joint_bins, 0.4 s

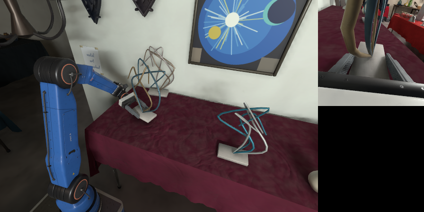R joints -8 14 117 -61 94 -44, 776 -245 46, -25 -92 -31, -97 26 1, 90. Camera 60 -653 684, 75 31 -58, 38 -92 1

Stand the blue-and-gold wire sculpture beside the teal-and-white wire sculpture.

139 120 139 115 114 124 159
